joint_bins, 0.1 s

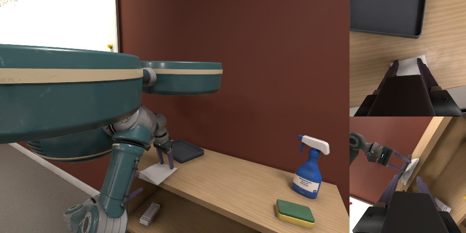R joints -35 12 -65 89 58 86 -1, 151 -76 10, 99 -17 1, -6 -43 -90, 50. L joints 84 -11 -105 80 71 -74 88, 328 -94 15, 27 -4 -96, -14 -99 0, 52. Torso joints 581. Camera -303 -513 459, 82 50 -27, 53 -85 3

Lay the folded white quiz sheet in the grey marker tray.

131 124 127 124 130 133 149 160 128 128 128 128 128 128 128 170 128
